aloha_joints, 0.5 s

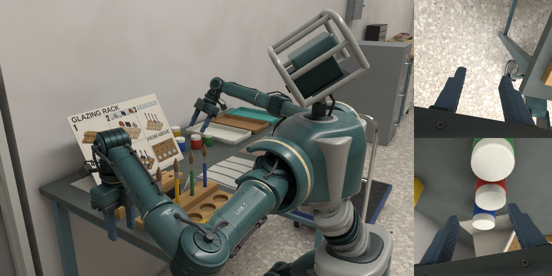R joints 88 32 -69 38 98 -84 -76, 670 -283 98, 24 44 -86, -97 19 -17, 63. L joints 107 99 -83 114 98 -113 -164, 289 481 135, 0 0 -100, 1 -100 0, 44. Torso joints 255. Base. Camera -287 925 614, 56 -75 -35, -80 -60 -1
[1.875, 1.734, -1.454, 1.990, 1.704, -1.973, -2.856, 0.40, 1.533, 0.559, -1.204, 0.667, 1.714, -1.459, -1.328, 0.58, 0.255, 0.000, 0.000, 0.000]

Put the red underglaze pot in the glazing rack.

[1.876, 1.734, -1.454, 1.990, 1.704, -1.973, -2.856, 0.40, 1.468, 0.628, -1.131, 0.751, 1.789, -1.416, -1.055, 0.60, 0.256, 0.000, 0.000, 0.000]
